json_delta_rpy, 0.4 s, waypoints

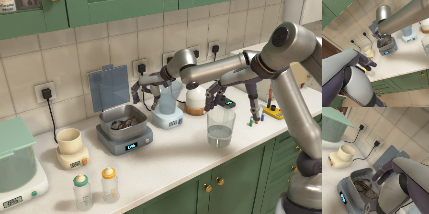R 648 -299 225, 18 -4 -98, 96 -23 19, 57, tips 16 15 137, 26 88 138, 5 89 138, -11 30 88. L 319 -31 387, 0 0 -100, -92 39 0, 106, tips 17 12 136, 28 -115 137, 6 -116 138, -18 -116 134. Camera 354 758 832, 18 -85 -50, -98 -21 -1

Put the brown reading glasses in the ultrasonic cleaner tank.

{"right": {"position": {"x": -20.0, "y": 7.6, "z": 11.2}, "rotation": {"roll": 0.1, "pitch": 0.6, "yaw": 0.1}, "thumb": {"thumb_x": 0.1, "thumb_y": 0.0, "thumb_z": 0.0}, "index": {"index_x": 0.2, "index_y": 0.2, "index_z": 0.0}, "ring": {"ring_x": 0.0, "ring_y": 0.0, "ring_z": 0.1}}, "left": {"position": {"x": 0.1, "y": 0.0, "z": 0.0}, "rotation": {"roll": 0.0, "pitch": -0.1, "yaw": 0.0}}}
